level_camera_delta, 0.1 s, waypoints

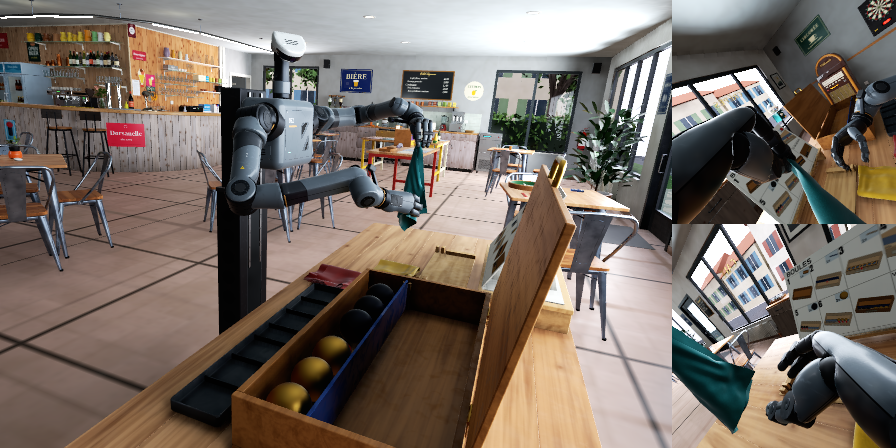R 243 287 1376, 24 38 89, 97 0 -26, 45, tips 17 16 124, 26 77 125, 6 77 125, -15 77 121. L 308 102 1560, 3 84 -55, -16 54 82, 0, tips 14 -43 123, 24 -49 125, 6 -51 126, -13 -48 121. Base. Camera 495, 1 26 97, 100 -6 0

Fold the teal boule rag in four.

R511495503497489501498t500501500i500499500r500499500 L492500500503524497500t509465480i498523487m500514492r500500500 B500500500
